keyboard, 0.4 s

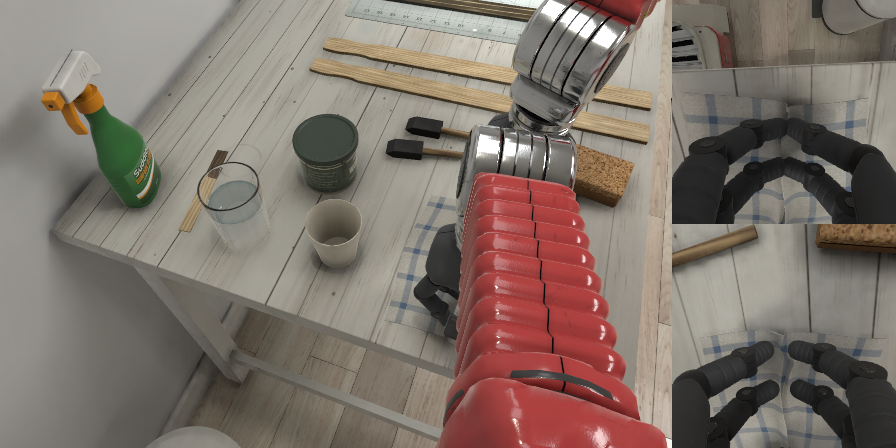R 163 519 368, -6 100 3, 90 7 -44, 10, tips 19 -15 146, 18 11 145, -18 13 145, -18 -12 145. L 99 535 242, -4 100 1, -90 -4 43, 0, tips 18 7 144, 18 -4 143, -18 -4 143, -18 5 143. Camera 561, -6 82 56, 100 8 0

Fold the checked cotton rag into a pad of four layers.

R> d4 f5 s2 k2 l3 z24 thumb 0 -1 0 L> f7 s1 k1 l2 thumb 0 11 8 index 0 -13 12 middle 0 -13 12 ring 0 13 13
